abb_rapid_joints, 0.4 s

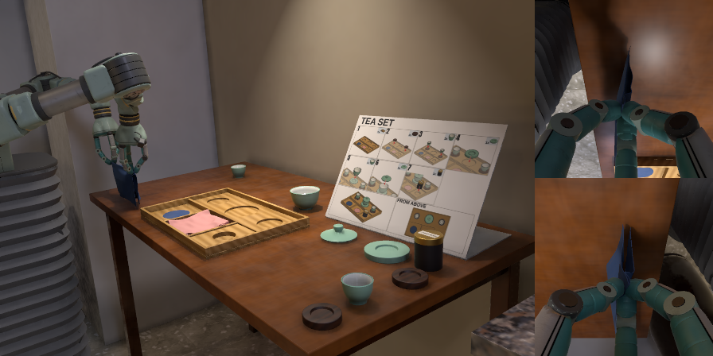R joints 109 31 -108 114 -97 76 87, 438 -68 133, 0 21 -98, -87 49 11, 0, tips 0 -8 148, 6 6 148, -5 6 149. L joints 106 44 -104 117 -102 85 75, 438 151 131, 0 -21 -98, 86 49 -11, 0, tips 0 6 147, 7 -6 148, -7 -1 148. Torso joints 302. Base. Camera -27 -1546 442, 53 81 -24, 82 -56 -7
T_ROB_R: MoveAbsJ [109.3,30.7,-108.3,113.8,-96.6,75.9,86.8], vmax, fine, tool0;
T_ROB_R: g_MoveTo 0.0;
T_ROB_R: Set_thumb [0.0,-7.8,147.8];
T_ROB_R: Set_index [6.0,5.5,147.9];
T_ROB_R: Set_middle [-4.8,5.7,148.7];
T_ROB_L: MoveAbsJ [105.6,44.2,-103.7,116.7,-101.7,84.7,75.4], vmax, fine, tool0;
T_ROB_L: g_MoveTo 0.0;
T_ROB_L: Set_thumb [0.0,6.0,146.8];
T_ROB_L: Set_index [7.4,-6.4,148.2];
T_ROB_L: Set_middle [-6.7,-0.5,147.7];
Set_torso [301.7];
Set_base [0.0,0.0,0.0];

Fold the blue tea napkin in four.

T_ROB_R: MoveAbsJ [107.3,29.7,-109.1,108.5,-96.4,75.6,82.4], vmax, fine, tool0;
T_ROB_R: Set_thumb [0.0,3.1,142.0];
T_ROB_R: Set_index [-5.9,-3.4,140.1];
T_ROB_R: Set_middle [8.6,-4.5,139.9];
T_ROB_L: MoveAbsJ [103.8,42.7,-104.4,111.0,-101.7,84.1,71.3], vmax, fine, tool0;
T_ROB_L: Set_thumb [0.0,-2.8,141.9];
T_ROB_L: Set_index [-5.5,3.6,140.2];
T_ROB_L: Set_middle [7.1,4.1,139.9];
Set_base [0.0,0.1,0.0];
